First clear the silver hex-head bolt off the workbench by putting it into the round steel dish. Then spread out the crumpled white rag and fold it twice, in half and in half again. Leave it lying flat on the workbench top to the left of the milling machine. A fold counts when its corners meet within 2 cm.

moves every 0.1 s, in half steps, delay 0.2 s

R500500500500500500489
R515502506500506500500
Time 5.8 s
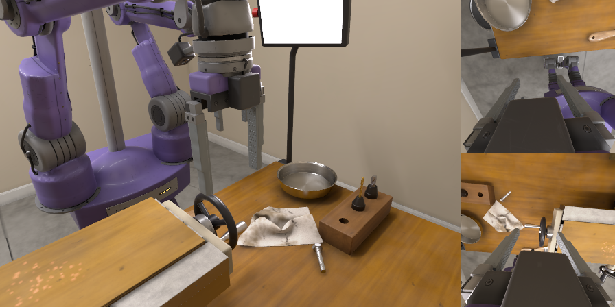C526 R497552336500600500426500433080e411492394 L496568433500600500426500433080e418491500

R537504515500514500479
R556512524500524500500
R565524528500530500489
R571538528500532500500
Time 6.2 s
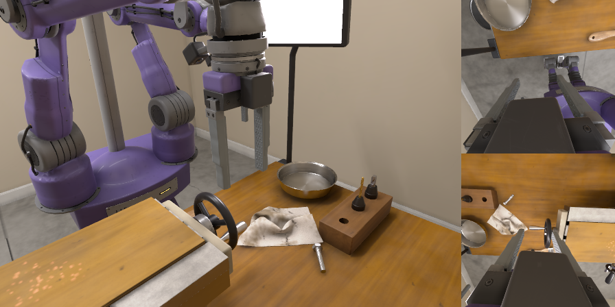C526 R504554339500600500419500441059e416494393 L496568433500600500426500433080e418491500

R574552526500532500490
R572564526500534500500
R567574523500534498490
R559580519500532498500
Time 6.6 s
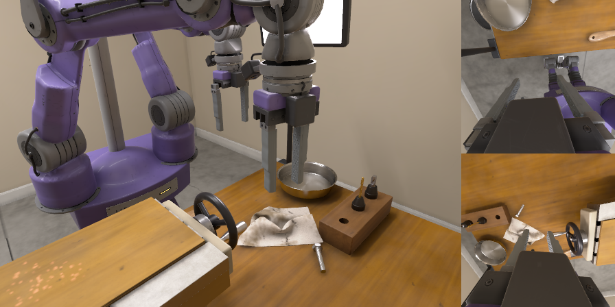C526 R518563344499600500408499460038e424499391 L496568433500600500426500433080e418491500

R550584516500532500500
R538584512500534500500
R527580507500534500500
R517570504500530498500
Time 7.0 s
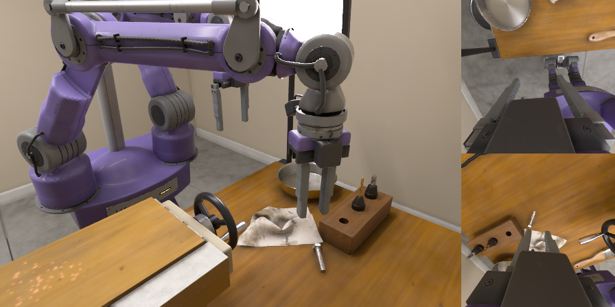C526 R531583348500600500401500489028e436509389 L497568433500600500426500433080e418491500

R510560502500524498500
R504540501500516500500
R500516500
hold
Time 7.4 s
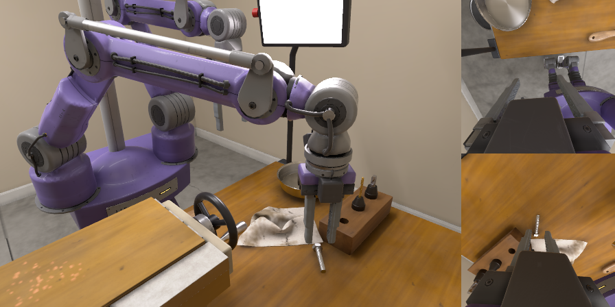C526 R534596349500600500400500507028e439513388 L497568433500600500426500433080e418491500

hold
R502514500
R504530499500498500500
R505536497
R503538497
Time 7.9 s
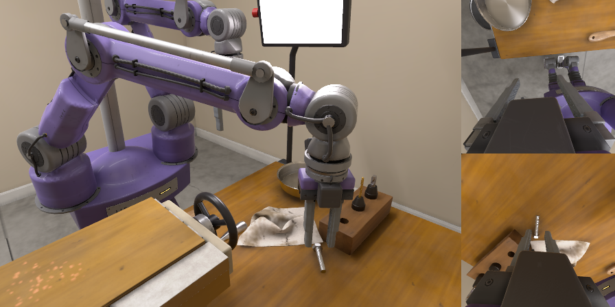C526 R534599349500600500400500507028e440514388 L496568433500600500426500433080e418491500

R500532498
R500524500
R500514500
R500510500500498500472
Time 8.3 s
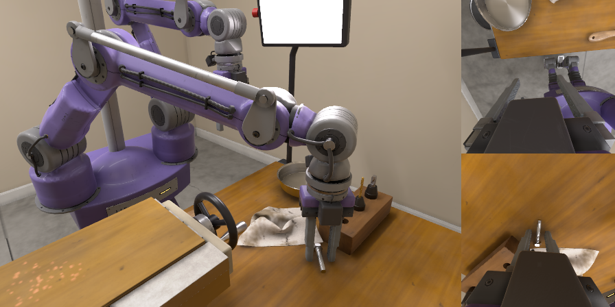C526 R534606349500600500400500507028e442516387 L497568433500600500426500433080e418491500

hold
R500510500500500500500
hold
hold
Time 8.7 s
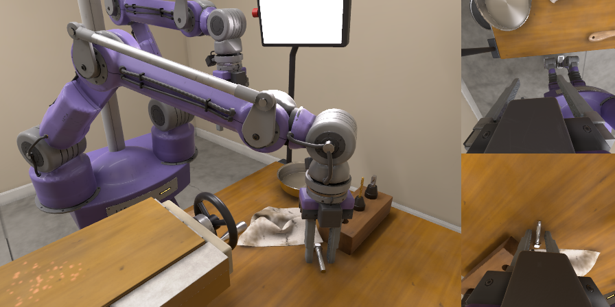C526 R534606349500600500400500506017e442516387 L496568433500600500426500433080e418491499

hold
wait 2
R501488502500494500500
R498464510500484498500
R491444529501470494500
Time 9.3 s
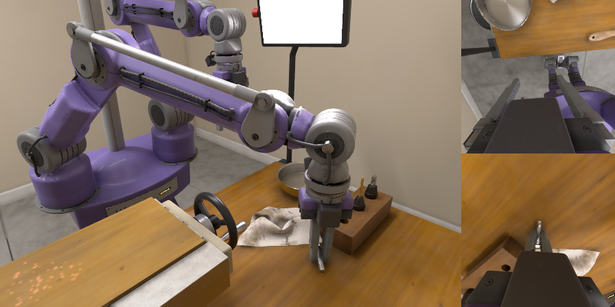C526 R534606349500600500400500507008e442516387 L496568433500600500426500433080e418491499

R486440548502456492500
R487448569501450494500
R490458582501450494500
R497468594502448492500
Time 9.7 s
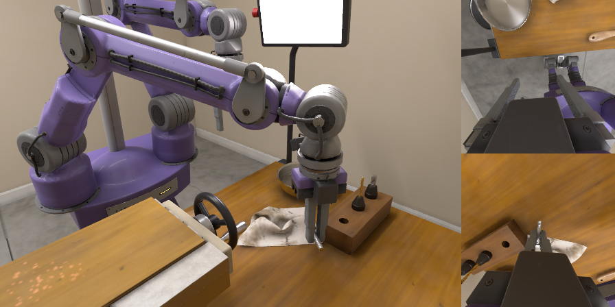C526 R532595357504600501402504479008e434506392 L496568433500600500426500433080e418491499

R502476601502448492500
R507484605501450494500
R513490606501450494500
R520498602502450492500
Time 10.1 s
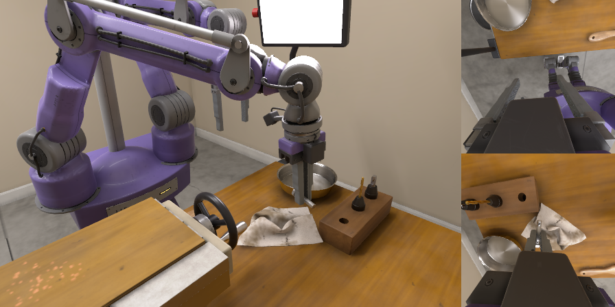C526 R531589375508600504416509447008e429500398 L496568433500600500426500433080e418491499

R524506595502450492500
R527520583502450492500
R527534566502450492500
R523546541501448494500
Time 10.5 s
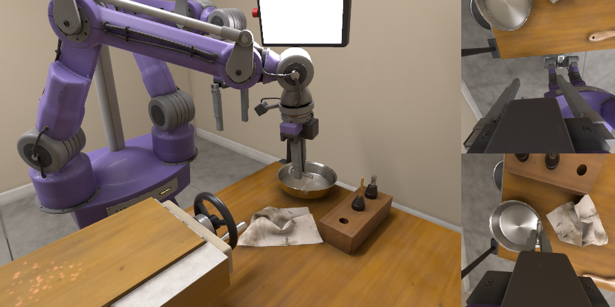C526 R535588398511599508442513419008e429499404 L496568433500600500426500433080e418491500

R514550518501452494500
R507542506503470497500
R501530502500486498500
R500516500
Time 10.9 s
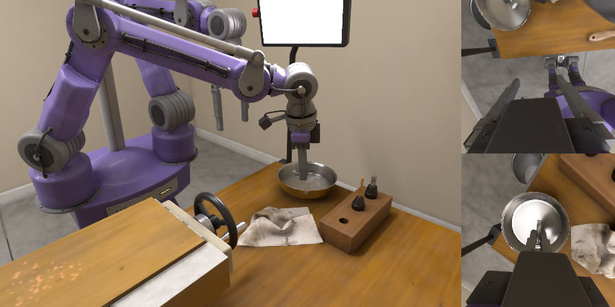C526 R540597408512598514478516404008e435503405 L497568433500600500426500433080e418491500

R500504500500500500500
hold
hold
R500500498500500500510
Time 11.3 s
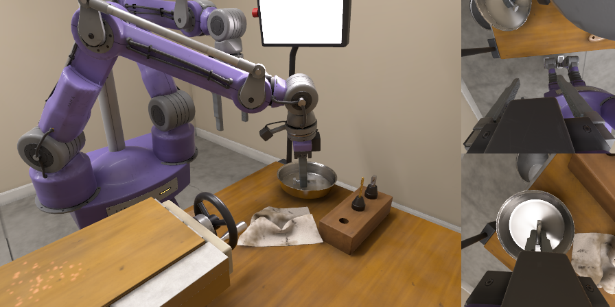C526 R540602408512598515484517403008e436504405 L497568433500600500426500433080e418491500

R500500500500500500509
hold
hold
R499482496500492498500
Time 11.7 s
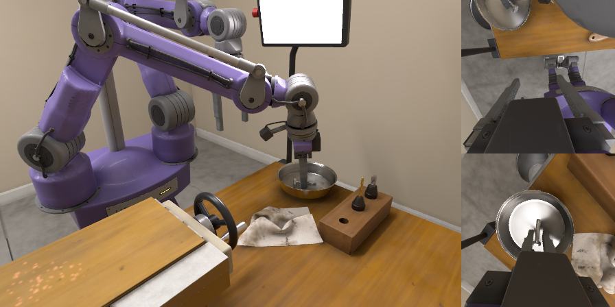C526 R540602408511598515484517403017e436504405 L497568433500600500426500433080e418491499

R496452491499478496500
R491438479499464496500
R482438463498452493500
R475450444498446493505
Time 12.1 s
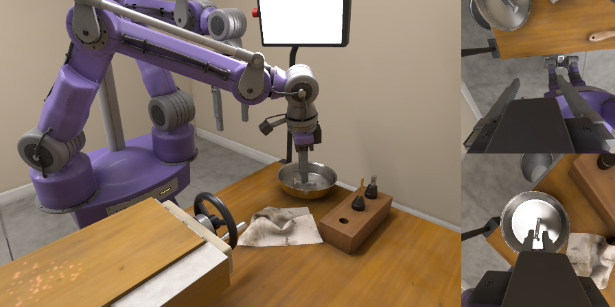C526 R539593406511598516500516401017e433502404 L496568433500600500426500433080e418491499

R468468430498444493500
R466484422498444491509
R464492419498444491500
R464500421498442493503
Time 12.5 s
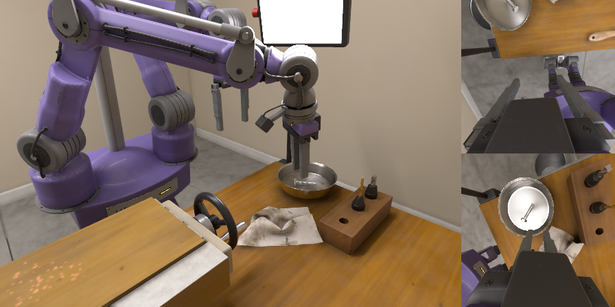C526 R534585393510598519536514408026e429499401 L497568433500600500426500433080e418491499

R465508423498442493500
R467514426498444493504
R468518428496444493500
R470524437496442493500
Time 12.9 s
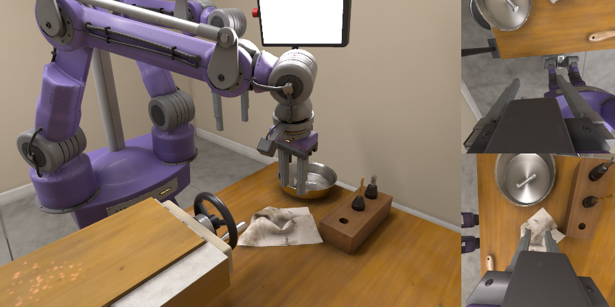C526 R526586376507597521573510432033e426499396 L497568433500600500426500433080e418491499

R474528446498442493500
R481532458498444493500
R488538474498444491500
R493532488498456493500
